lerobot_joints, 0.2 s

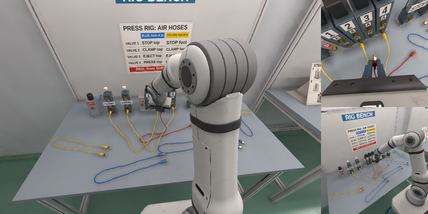R joints -13 16 114 -27 31 53, 590 72 919, 40 -14 -91, -33 -94 0, 13. Torso joints 390. Base. Head -6 40. Camera 8 141 1431, 76 -8 -64, -10 -99 0
{"j1.pos": -13.3, "j2.pos": 16.3, "j3.pos": 114.3, "j4.pos": -26.7, "j5.pos": 30.9, "j6.pos": 53.4, "grip.pos": 11, "t1.pos": 390.1, "forward.pos": 0.0, "left.pos": 0.0, "turn_left.pos": 0.0, "pan.pos": -5.9, "tilt.pos": 39.9}

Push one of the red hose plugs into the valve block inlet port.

{"j1.pos": -16.2, "j2.pos": 18.6, "j3.pos": 112.2, "j4.pos": -23.2, "j5.pos": 28.6, "j6.pos": 45.1, "grip.pos": 0, "t1.pos": 390.0, "forward.pos": 0.2, "left.pos": 0.0, "turn_left.pos": 0.0, "pan.pos": -5.8, "tilt.pos": 40.0}
